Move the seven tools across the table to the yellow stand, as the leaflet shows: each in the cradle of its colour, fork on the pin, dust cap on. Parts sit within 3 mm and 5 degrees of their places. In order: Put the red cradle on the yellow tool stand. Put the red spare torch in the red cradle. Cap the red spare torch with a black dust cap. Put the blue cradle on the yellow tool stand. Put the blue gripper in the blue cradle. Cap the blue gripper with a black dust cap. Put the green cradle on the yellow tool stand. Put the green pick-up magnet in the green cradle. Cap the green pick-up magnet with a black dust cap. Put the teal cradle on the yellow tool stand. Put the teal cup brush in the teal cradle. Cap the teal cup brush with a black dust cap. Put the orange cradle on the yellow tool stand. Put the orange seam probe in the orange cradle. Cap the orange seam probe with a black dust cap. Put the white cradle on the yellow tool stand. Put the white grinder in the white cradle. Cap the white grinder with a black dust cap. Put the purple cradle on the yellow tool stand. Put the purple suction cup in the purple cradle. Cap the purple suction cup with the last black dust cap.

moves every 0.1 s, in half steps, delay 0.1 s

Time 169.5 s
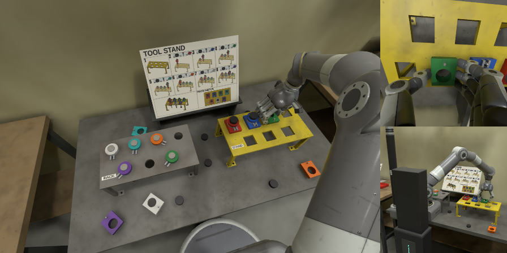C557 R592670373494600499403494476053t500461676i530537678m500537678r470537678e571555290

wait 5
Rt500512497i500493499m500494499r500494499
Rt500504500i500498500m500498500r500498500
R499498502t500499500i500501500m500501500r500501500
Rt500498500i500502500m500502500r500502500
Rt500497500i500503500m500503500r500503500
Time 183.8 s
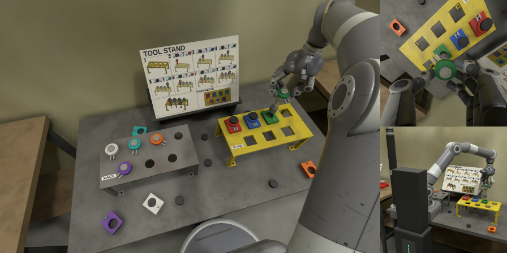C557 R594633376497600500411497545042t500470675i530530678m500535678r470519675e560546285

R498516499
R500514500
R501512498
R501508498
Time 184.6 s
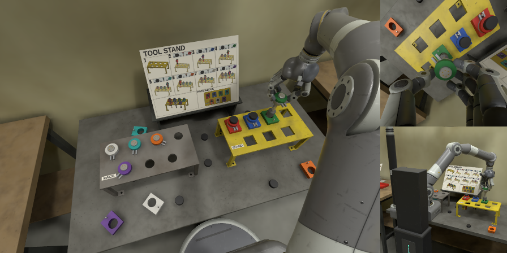C557 R594639375497600501411497545042t500470675i530530678m500535678r470519675e560547286

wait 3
R501498498
R503500499
R503504499
R502508501
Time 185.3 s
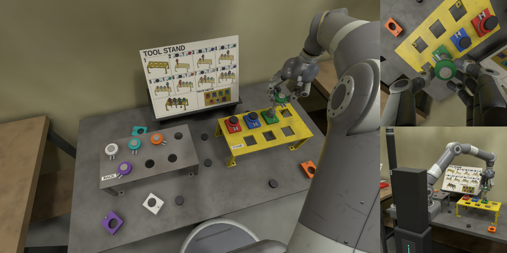C557 R594640375497600501411497545042t500470675i530530678m500535678r470519675e560547286

R500508500
R500508500
R501508498
R501508498
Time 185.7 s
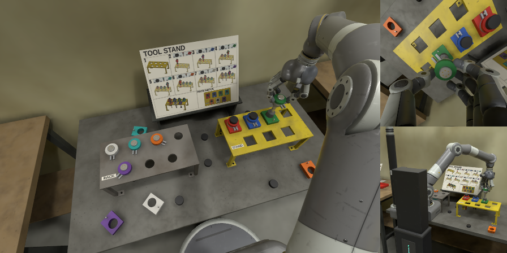C557 R594642375496600500411497545042t500470675i530530678m500535678r470519675e561547286

R500508500
R500508500
R500508500
R500508500
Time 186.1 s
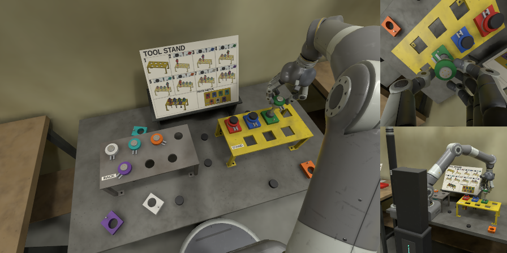C557 R594644375496600501411497545042t500470675i530530678m500535678r470519675e561548287

R501510498
R501510498
R501508498
R500508500
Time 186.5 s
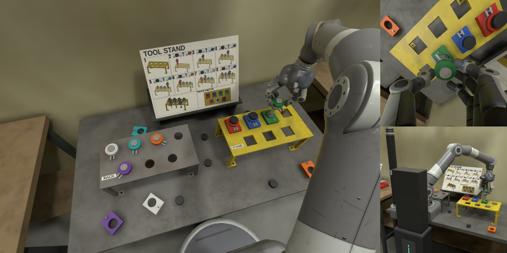C557 R594647375497600500411497545042t500470675i530530678m500535678r470519675e561548287

R500508500
R498508499
R498508499
R498508499
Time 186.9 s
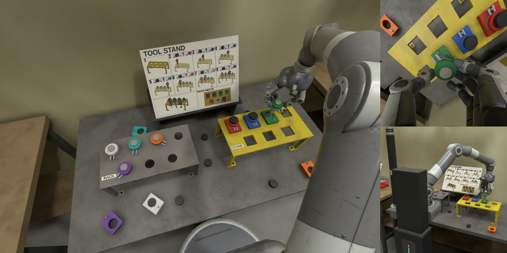C557 R594650375496600500411497545042t500470675i530530678m500535678r470519675e561549288

R500510500
R500508500
R500508500
R499508497t500517495
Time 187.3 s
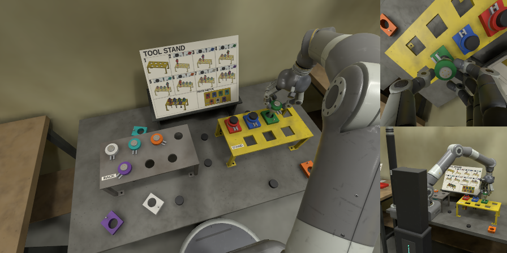C557 R594652375497600501411497545042t500470675i530530678m500535678r470519675e561550289

R501508498
R500508500
R500506500
hold
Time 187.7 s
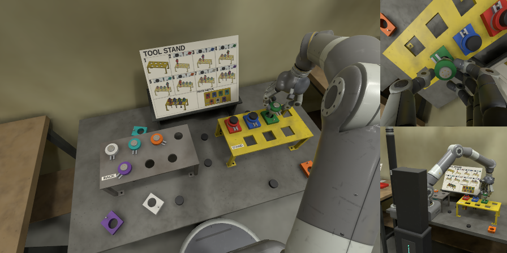C557 R594654375497600501411497545042t500469675i530530678m500535678r470519675e562550289

hold
hold
R500500500
R499502502
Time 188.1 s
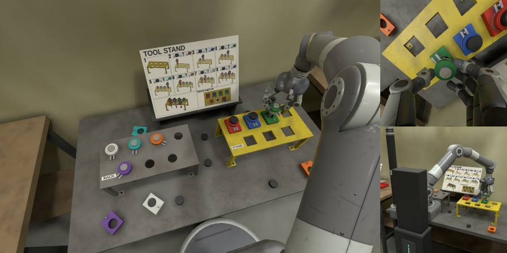C557 R594655375497600501411497545042t500469675i530530678m500535678r470519675e562551289

R497504501500502500500
R498506499
R499508497
R500508500
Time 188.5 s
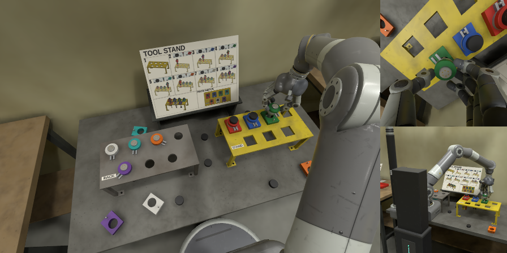C557 R594657375497600501411497546042t500469675i530530678m500535678r470519675e562551290

R500508500
R500508500
R501508498
R501508498
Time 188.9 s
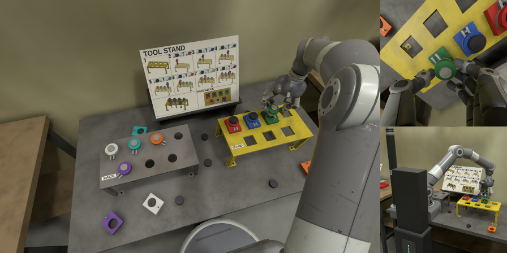C557 R594659376497600501411497546042t500469675i530530678m500535678r470519675e562552290

R498508499
R500508500
R500508500
R500508500499502502500
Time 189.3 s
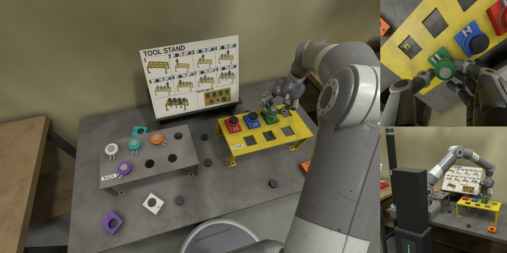C557 R594662376497600501411497546042t500469675i530530678m500535678r470519675e562553291

R498508499
R498508499500500500500
R498508499
R498508499
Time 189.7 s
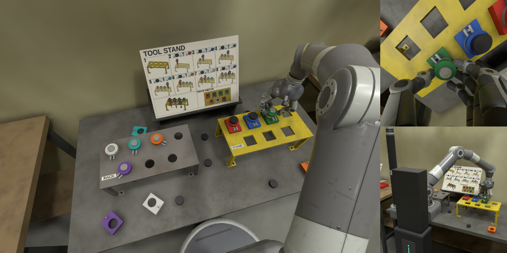C557 R594664376496600500412496547042t500469675i530530678m500535678r470519675e563554292

R500506500
R500504500
R501502498
R501502498
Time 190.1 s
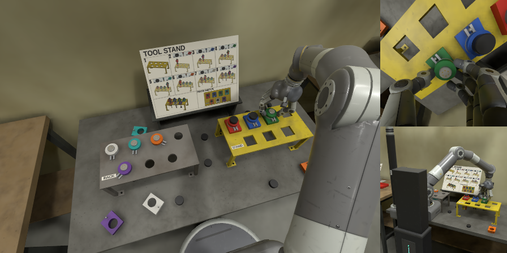C557 R594666376496600500412496547042t500469675i530530678m500535678r470519675e563554292

hold
hold
R498498499
hold
hold
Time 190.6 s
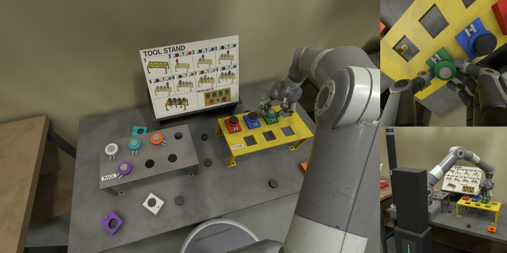C557 R594667375496600500412496547042t500469675i530530678m500535678r470519675e563555292

R500500500t500509498i500494499m500490498
Rt500501500i500499500m500499500
Rt500498500i500501500m500501500r500502500
Rt500497500i500503500m500503500r500503500
Rt500496500i500504500m500504500r500505501
Rt500492500i500508500m500508500r500514502
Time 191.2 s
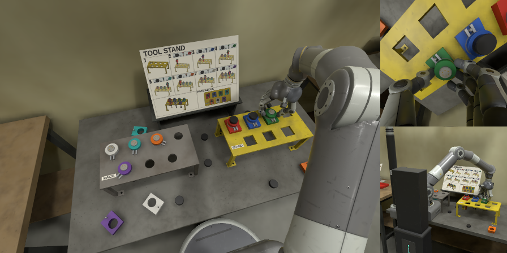C557 R593666375496600500412497547047t500467676i530532678m500537679r470520675e563555293

Rt500490500i500509500r500517502
Rm500503500r500515502
Ri500503500m500499500r500510501
hold
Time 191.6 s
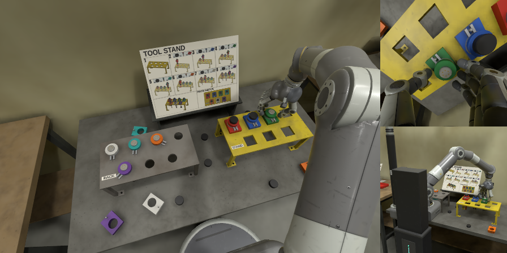C557 R593667375496600500412496547060t500460676i530540678m500543679r470534677e563555293

hold
hold
R497494501
R497488501
R498480499r500501500
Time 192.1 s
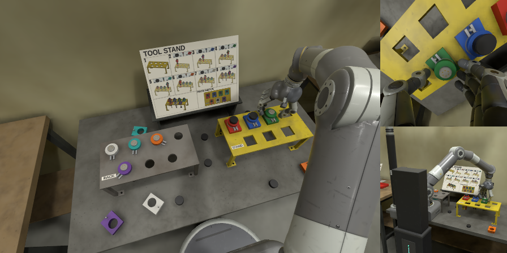C557 R593666376496600500412496547062t500457676i530541678m500542679r470541678e563554292

R500472500
R500466500
R500464500
R499472502500508500500
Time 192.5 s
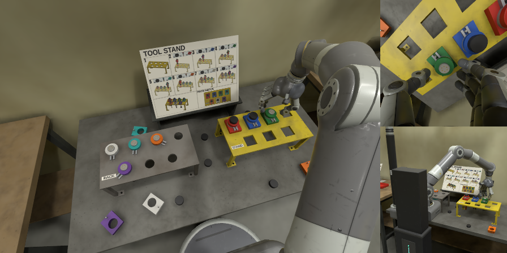C557 R593660376496600501412496547062t500456676i530541678m500542679r470541678e562552291

R498484504500516500500
R497490507500524500500
R498488510500532500500
R497488512500536500500e483508510
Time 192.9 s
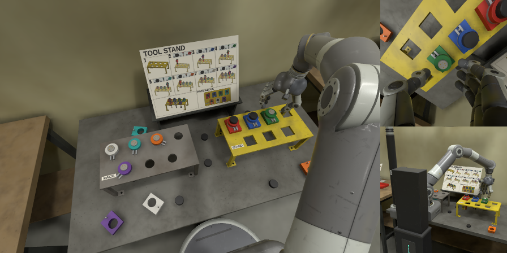C557 R593656377496600501418496557062t500456676i530541678m500542679r470541678e561551290

R496490515500536500500
R497492518500534500500
R498494519500534500500
R500498520500534500500
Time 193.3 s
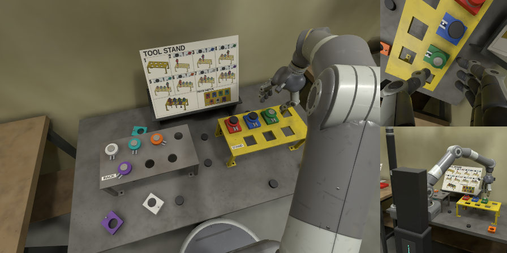C557 R592653380497600502436496577062t500456676i530541678m500542679r470541678e558553292

R498502521500534500500
R498502519500534500500
R497500518500534500500
R497500518500534500500
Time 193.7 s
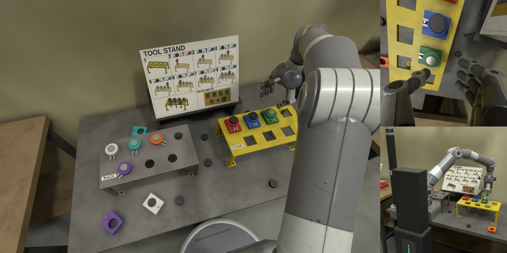C557 R592653384497600503459497591062t500456676i530541678m500542679r470541678e556557296

R497500518500534500500
R498502519500534500500
R499502517500536500500
R497502516500536500500
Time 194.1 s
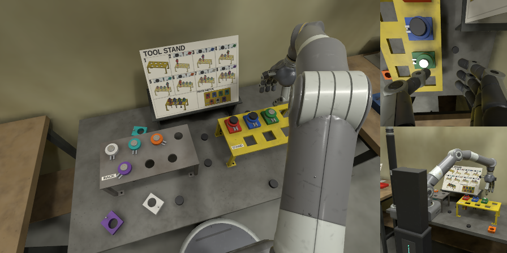C557 R591653388498600503482497598062t500456676i530541678m500542679r470541678e555561299

R497500516500534500500
R497502516500534500500
R498500519500534500500
R497502518500534500500
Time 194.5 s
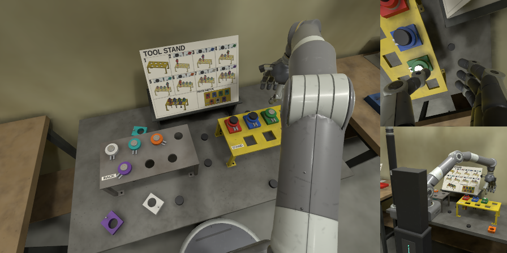C557 R590654393499600503514497599062t500456676i530541678m500542679r470541678e553565302

R498502519500534500500
R498502519500534500500
R498502519501534498500
R497504518501534498500
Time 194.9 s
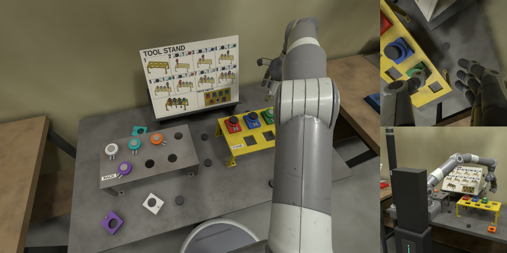C557 R590654397500600503540498592062t500456676i530541678m500542679r470541678e553571305

R497504518500534500500
R497506518500534500500
R497508516500534500500
R496508515500534500500
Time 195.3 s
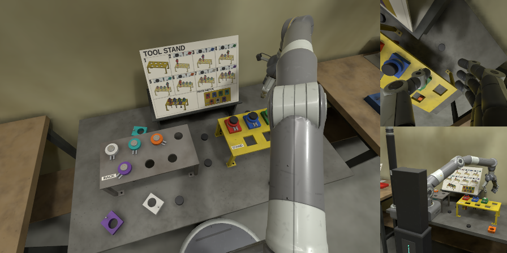C557 R589655401501600502563498578062t500456676i530541678m500542679r470541678e553577308

R498510514500534500500
R499514513500536500500
R500514511500536500500
R500514511500534500500
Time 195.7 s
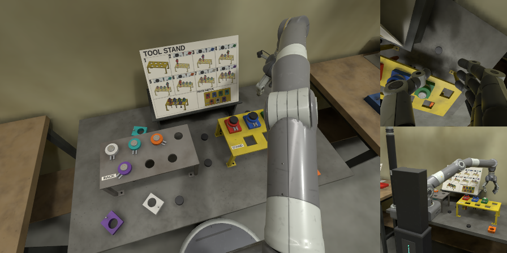C557 R589657404502600502580498561062t500456676i530541678m500542679r470541678e555584311

R500514511500534500500
R501518507500534500500
R502522505501532498500
R498534504500522500500
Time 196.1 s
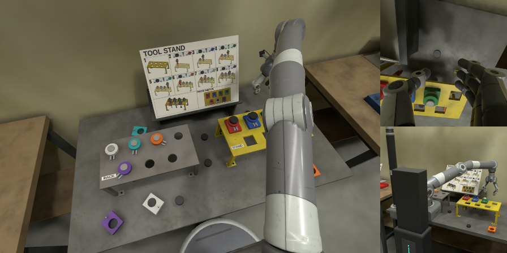C557 R589661406502600500594498533062t500456676i530541678m500542679r470541678e557591312

R497544501502508501500
R500544500
R499530502500500500500
R500516500
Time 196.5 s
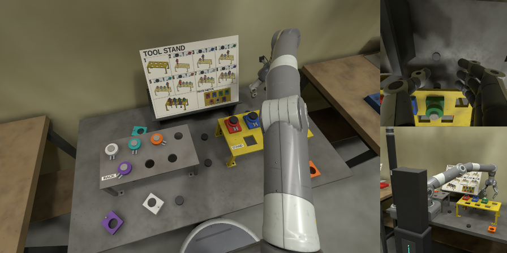C557 R589669407502600501597498524062t500456676i530541678m500542679r470541678e555593313

hold
hold
hold
hold
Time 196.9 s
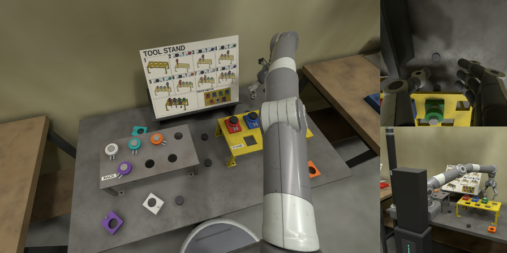C557 R589672407502600500597498524062t500456676i530541678m500542679r470541678e556595313

R500510500t500502500i500499500m500498499
R498522499t500508499i500496499m500495499r500497500
R498534499t500502500i500499500m500498500r500499501
R496542498t500509499i500495500m500495500r500495500
